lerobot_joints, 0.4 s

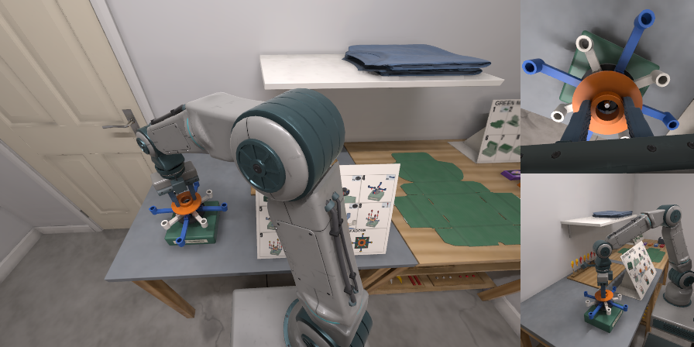R joints -43 18 7 98 -2 64 21, 382 363 154, 0 0 -100, 49 -87 0, 41. Torso joints 460. Base. Camera 6 146 616, 72 -4 -69, -5 -100 0
{"j1.pos": -43.1, "j2.pos": 18.3, "j3.pos": 6.5, "j4.pos": 98.3, "j5.pos": -2.1, "j6.pos": 63.5, "j7.pos": 21.1, "grip.pos": 37, "t1.pos": 460.3, "forward.pos": 0.0, "left.pos": 0.0, "turn_left.pos": 0.0}

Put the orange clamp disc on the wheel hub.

{"j1.pos": -43.3, "j2.pos": 18.9, "j3.pos": 6.5, "j4.pos": 99.3, "j5.pos": -2.5, "j6.pos": 62.0, "j7.pos": 21.4, "grip.pos": 28, "t1.pos": 460.3, "forward.pos": 0.0, "left.pos": 0.1, "turn_left.pos": 0.0}
